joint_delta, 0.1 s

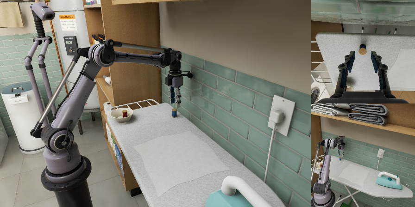R joints -20 42 104 0 90 20, 550 203 964, 0 0 -100, 1 -100 0, 47. Camera 72 -685 1426, 35 84 -42, 92 -40 -4

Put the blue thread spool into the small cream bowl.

R498516550500500502509
